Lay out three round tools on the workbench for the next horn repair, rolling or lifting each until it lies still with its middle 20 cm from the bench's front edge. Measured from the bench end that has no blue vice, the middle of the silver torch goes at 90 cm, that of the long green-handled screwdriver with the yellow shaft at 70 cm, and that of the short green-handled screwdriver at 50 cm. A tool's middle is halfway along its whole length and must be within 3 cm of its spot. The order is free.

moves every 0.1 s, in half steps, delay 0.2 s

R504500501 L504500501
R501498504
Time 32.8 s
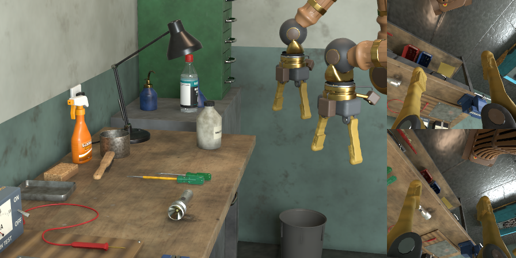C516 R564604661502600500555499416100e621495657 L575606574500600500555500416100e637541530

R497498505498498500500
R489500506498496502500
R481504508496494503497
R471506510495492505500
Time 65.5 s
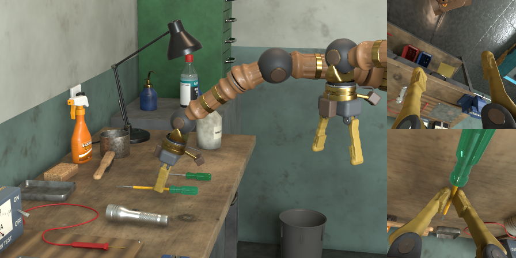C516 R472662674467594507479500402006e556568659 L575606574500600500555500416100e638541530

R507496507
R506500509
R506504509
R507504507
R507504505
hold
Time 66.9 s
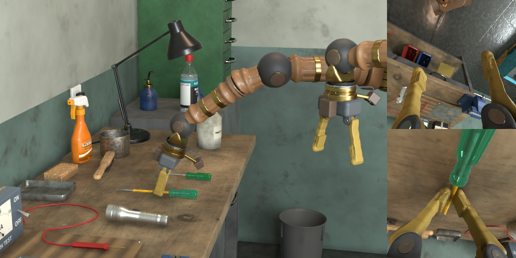C516 R472665675467594507479500402006e556571659 L575606574500600500555500416100e638541530

hold
hold
hold
hold
hold
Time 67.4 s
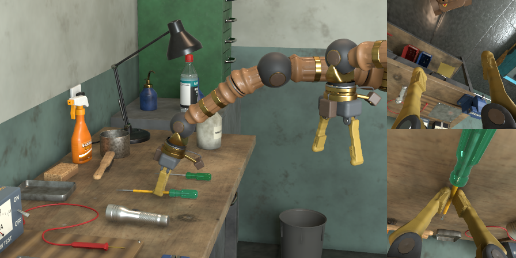C516 R472665675467594507479500402006e556571659 L576606574500600500555500416100e638541530

R507494505500500500515 L504498501
R507494505500500500506
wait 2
R509496504500500502504
hold
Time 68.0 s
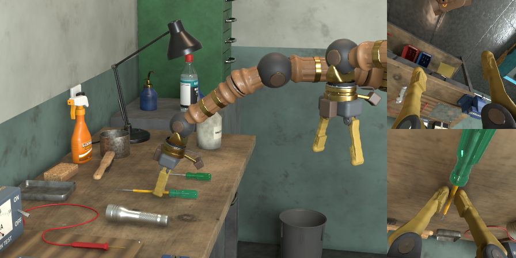C516 R472665675468594507479500402012e556571659 L576606574500600500555500416100e638541529

R509494502500500502510
hold
R509494502500500500510
hold
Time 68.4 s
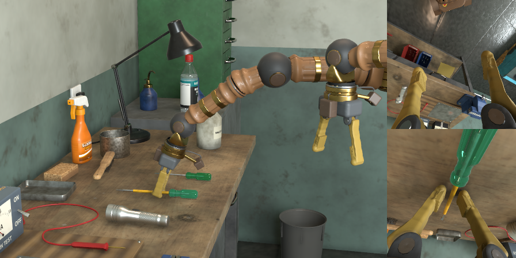C516 R472665675467594507479500402022e556571659 L576606574500600500555500416100e638541529

hold
hold
R507490505
R507482505
R507466505
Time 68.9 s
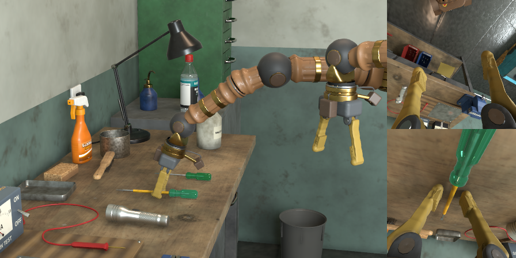C516 R472665674468594507480500402033e556571659 L576606574500600500555500416100e638541529

R509452506
R512436510
R515424515498502502507
R527422531
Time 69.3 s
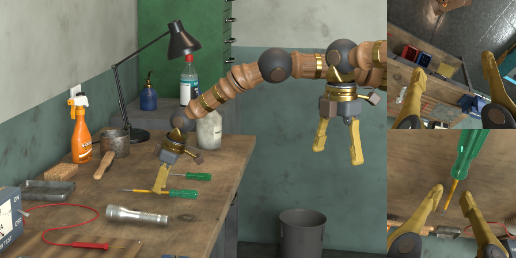C516 R472661675467594507480500402033e556568659 L576606574500600500555500416100e638541529

R542426549500502500510
R560444568
R573460579500500500505
R580480586
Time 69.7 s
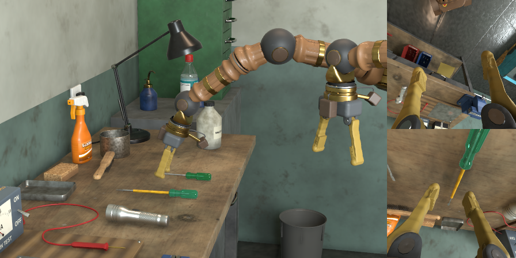C516 R476649679467594507479500402045e558555660 L576606574500600500555500416100e638541530

R583492590500500500505
R582502588
R578508585
R572514578500502500500
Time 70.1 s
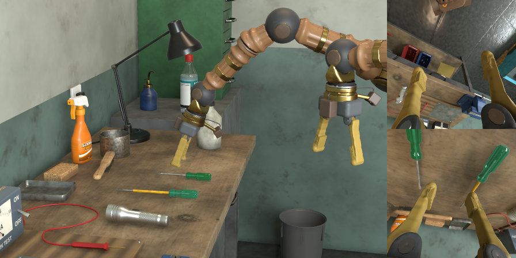C516 R489646693467594507479499402055e563541673 L576606574500600500555500416100e638541530

R564520569
R552524559
R542526547
R529524533
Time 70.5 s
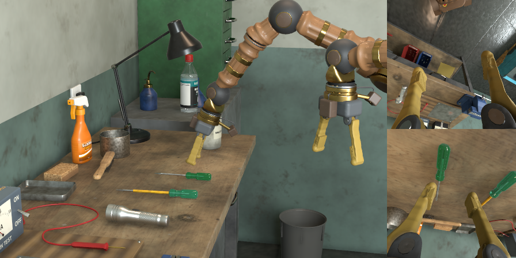C516 R498649703467594507479499402055e565539683 L576606574500600500555500416100e638541529

R518520521
hold
R505504507
hold
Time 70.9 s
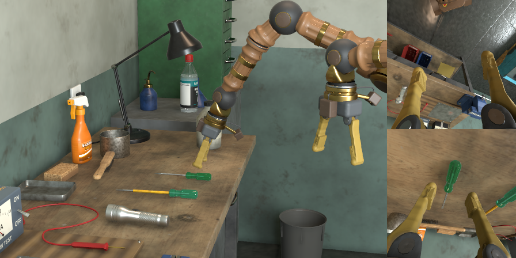C516 R502653708467594507479499402055e567540690 L576606574500600500555500416100e638541529

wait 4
R505496505
hold
hold
hold
R503500504
R503504504
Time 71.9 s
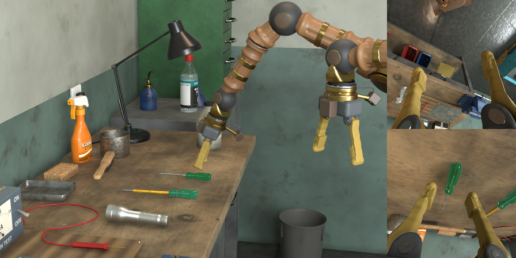C516 R502654708467594507478499402055e566541690 L576606574500600500555500416100e638541529

R503508504
R505510503
R505510503500500500497
R505512505
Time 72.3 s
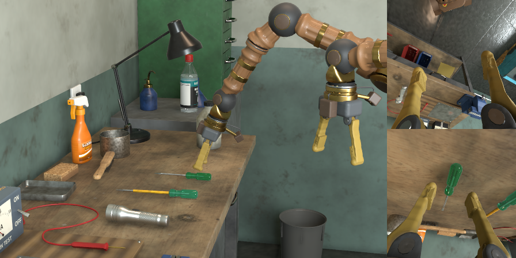C516 R502655708467594507478499402055e566541690 L576606574500600500555500416100e638541529

R505512505
R505512505
R505512505500500500496
R503512504
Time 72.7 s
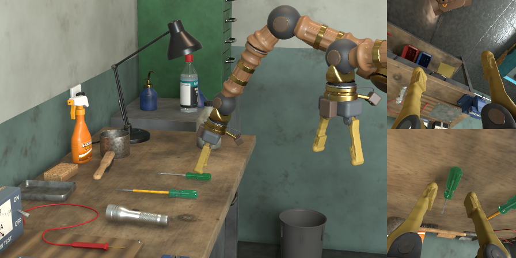C516 R502658708467594507479499402052e565543691 L576606574500600500555500416100e638541529

R503512504
R503510504
R505510503502500500497
R505510505
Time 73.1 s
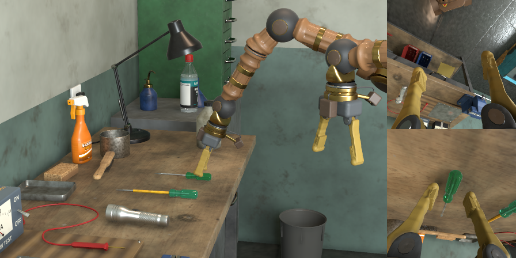C516 R502660708467594506479499402048e565545691 L576606574500600500555500416100e638541529

R505512505
R503512504
R503510504
R505508505
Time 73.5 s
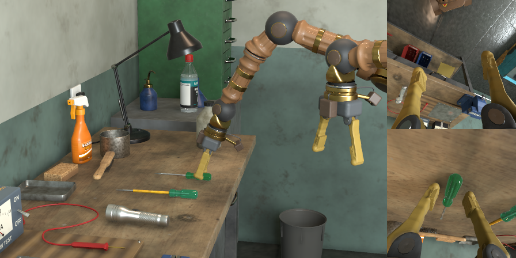C516 R502663708468594507479500402045e564548691 L576606574500600500555500416100e638541529

R505504505
hold
hold
hold
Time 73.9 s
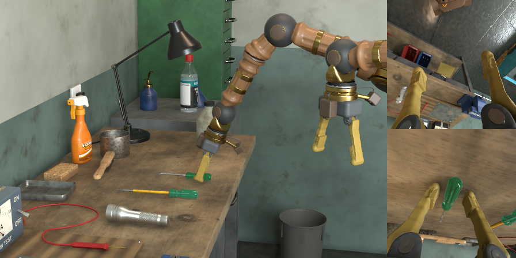C516 R503665708468594507479500402045e563549692 L576606574500600500555500416100e638541529

R503496504500500502489
R502498502500500502481
hold
R503496504500500500500
hold
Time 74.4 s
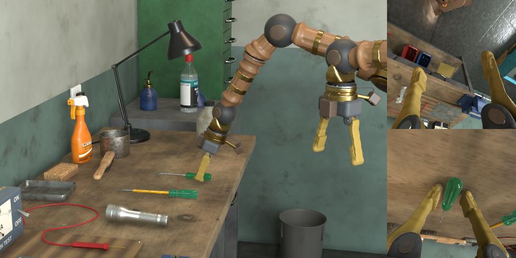C516 R502665708467594507479500402026e563549692 L576606574500600500555500416100e638541529

R503496506500500500488
hold
R505496503
hold
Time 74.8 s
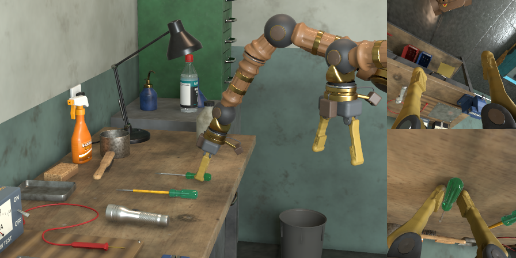C516 R502665708468594507479500402021e563549692 L576606574500600500555500416100e638541529

R505496503500500500492
hold
hold
hold
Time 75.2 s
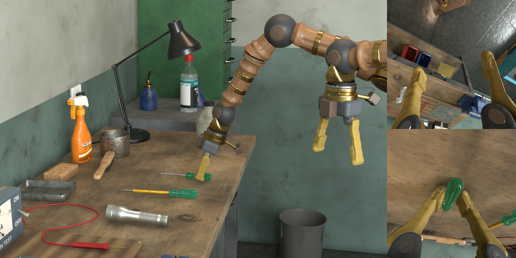C516 R502665708468594507479500402020e563549692 L576606574500600500555500416100e638541529

R503492506
R503488506
R502480508
R498472513
R494468522
R490468531
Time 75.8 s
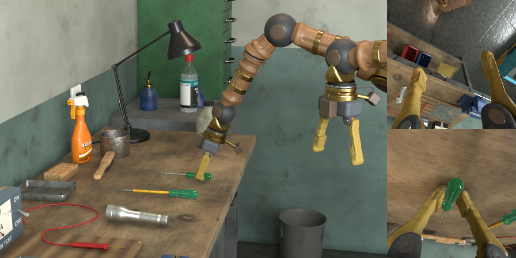C516 R502664708468594507479500402020e564549692 L576606574500600500555500416100e638541529

R485474540
R482480544
R481490547e482538481
R482498544e478548482
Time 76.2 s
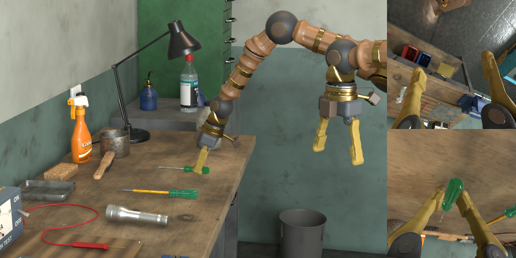C516 R500660711468594507479500402020e564547692 L576606574500600500555500416100e638541529

R485506540
R490510533
R494512524
R499510515
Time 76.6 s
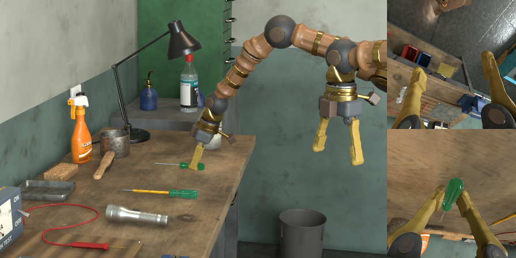C516 R497660718468595507479500402020e564551694 L576606574500600500555500416100e638541529

hold
hold
hold
hold
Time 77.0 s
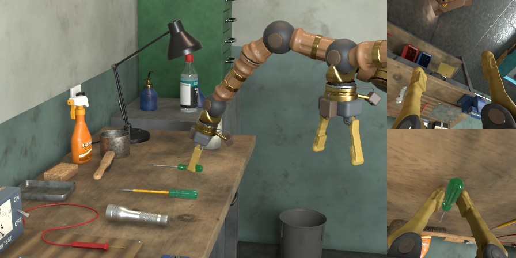C516 R496662720468594507479500402020e563554695 L576606574500600500555500416100e638541529

R504496501
R504500499
R504502499
R504504501
R504504501
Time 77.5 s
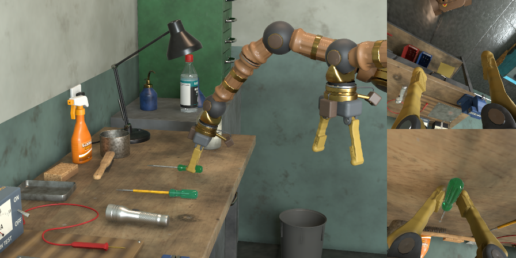C516 R496663720468594507479500402020e563554695 L576606574500600500555500416100e638541530

R507502503
R505500503
R505500503
R505500503
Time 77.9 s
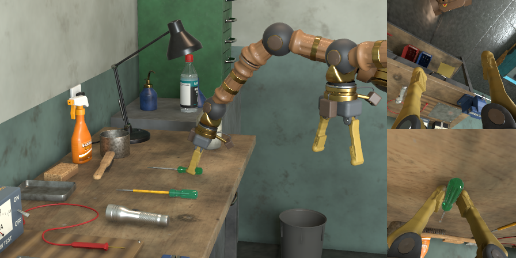C516 R496664720468594507479500402020e563556695 L576606574500600500555500416100e638541530

R505500503
R505500505
hold
R504496501 L504500501
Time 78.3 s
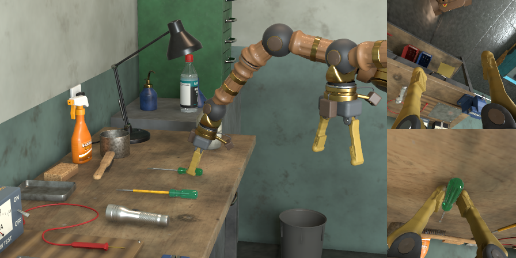C516 R496665720468594507479500402020e563556695 L576606574500600500555500416100e638541530

R505496503 L504500501
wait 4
R505496503500500500509
hold
R505496505500500500514
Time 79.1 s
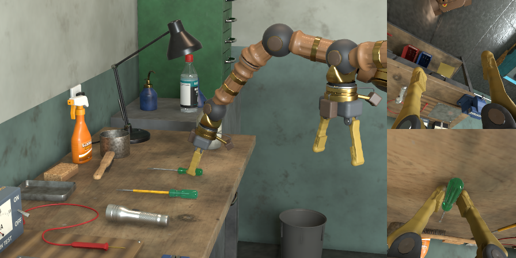C516 R496665720468594507479500402020e563556695 L576606573500600500555500416100e638541529

R505496505500500500503
R503496506
hold
R503496504500502502511
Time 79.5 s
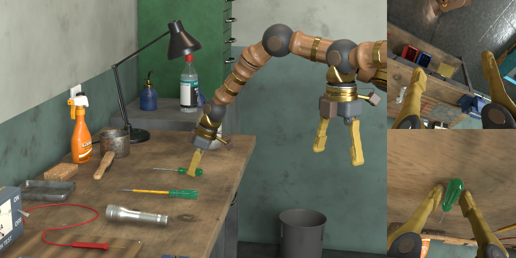C516 R496665720468594507479500402024e563556695 L576606573500600500555500416100e638541529

hold
R505494503
hold
R505494503500500500510
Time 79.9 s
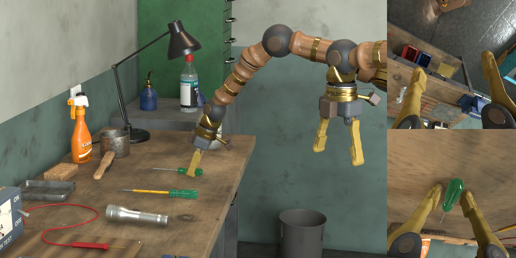C516 R496665720468594507479500402035e563557695 L576606573500600500555500416100e638541529

hold
hold
hold
hold
hold
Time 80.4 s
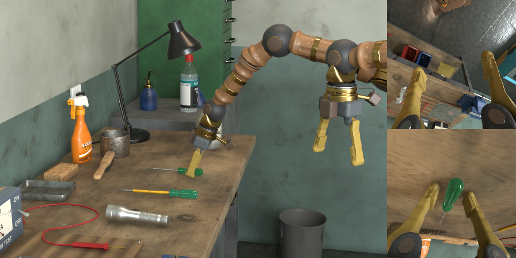C516 R496665720468594507479500402045e563556695 L576606573500600500555500416100e638541529

R505490503
R505482503
R507468503
R509456502500500500512
R512442500
R516430497500500498523
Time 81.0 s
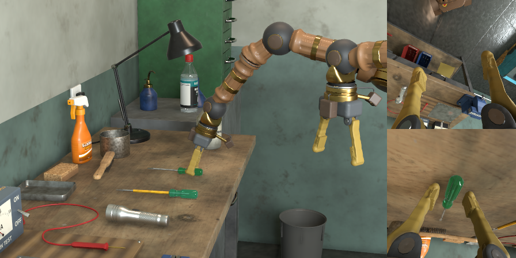C516 R496663720468594507479499402045e563555695 L576606573500600500555500416100e638541529

R523418493500500492500
R533410490499500486516
R542406484497500482500
R551408478497500482517
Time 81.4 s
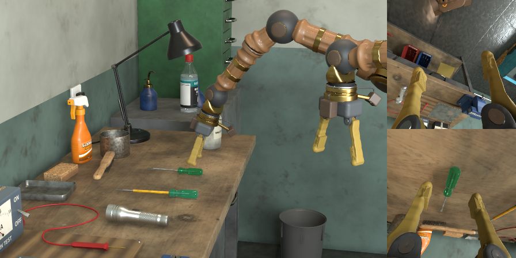C516 R499651718471595506479500402079e566544692 L576606573500600500555500416100e638541529

R559414476496500480500
R562420474496500480507
R562428474497500482500
R560436472497500482500
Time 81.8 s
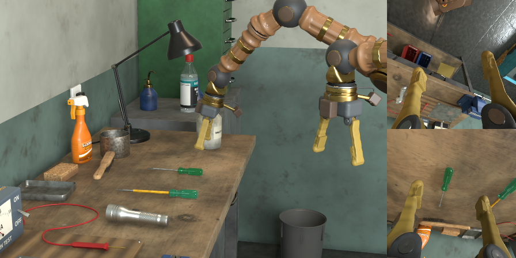C516 R506637714480598504479500402100e570532686 L576606573500600500555500416100e638541529

R556448475499498484500
R549458478499498486500
R538470484
R526478489499500494500
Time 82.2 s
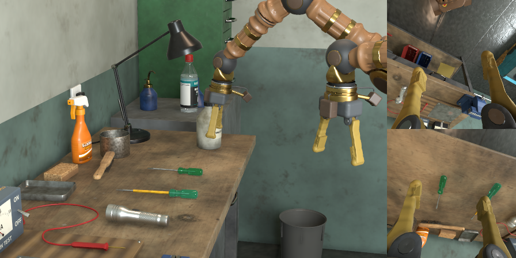C516 R515629710488599503480500402100e574524680 L576606573500600500555500416100e638541529

hold
hold
hold
hold
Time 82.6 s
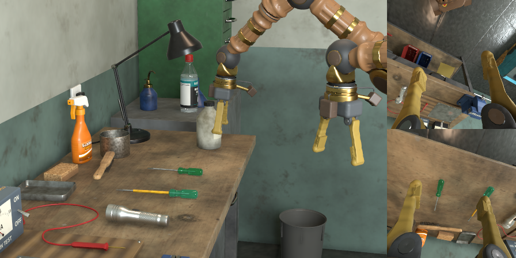C516 R518626708490600502480500402100e576522679 L576606573500600500555500416100e638541529

hold
hold
hold
hold
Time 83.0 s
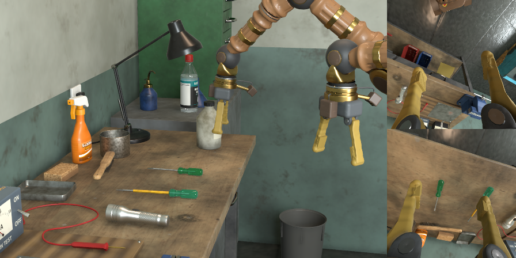C516 R518626708491600502480500402100e576522679 L576606573500600500555500416100e638541529

hold
hold
hold
hold
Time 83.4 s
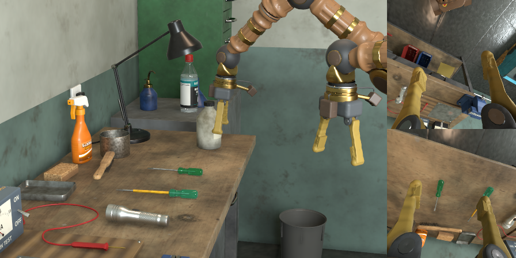C516 R518626708491600502480500402100e576522679 L576606573500600500555500416100e638541529

done
